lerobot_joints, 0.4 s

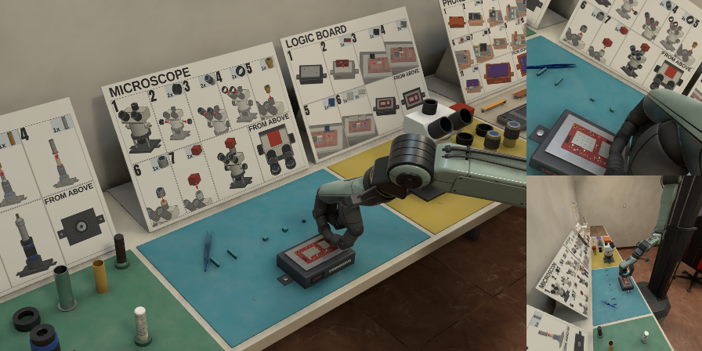R joints -35 -12 106 -24 -66 53, 452 191 45, 2 10 -99, 98 -19 0, 0, tips 22 48 128, 25 62 130, 8 52 86, -14 49 77. Torso joints 755. Camera -154 936 790, 62 -58 -53, -68 -74 1
{"j1.pos": -35.3, "j2.pos": -11.6, "j3.pos": 106.4, "j4.pos": -24.4, "j5.pos": -66.1, "j6.pos": 52.6, "grip.pos": 0, "thumb_x.pos": 22.3, "thumb_y.pos": 47.6, "thumb_z.pos": 128.1, "index_x.pos": 25.3, "index_y.pos": 62.0, "index_z.pos": 130.4, "middle_x.pos": 8.0, "middle_y.pos": 52.4, "middle_z.pos": 86.4, "ring_x.pos": -13.6, "ring_y.pos": 48.5, "ring_z.pos": 76.7, "t1.pos": 755.0}

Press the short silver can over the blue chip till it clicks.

{"j1.pos": -36.3, "j2.pos": -10.6, "j3.pos": 103.9, "j4.pos": -25.2, "j5.pos": -65.1, "j6.pos": 54.3, "grip.pos": 0, "thumb_x.pos": 23.1, "thumb_y.pos": 52.3, "thumb_z.pos": 125.2, "index_x.pos": 26.1, "index_y.pos": 57.0, "index_z.pos": 127.5, "middle_x.pos": 8.1, "middle_y.pos": 52.4, "middle_z.pos": 80.1, "ring_x.pos": -13.5, "ring_y.pos": 49.0, "ring_z.pos": 71.6, "t1.pos": 755.0}
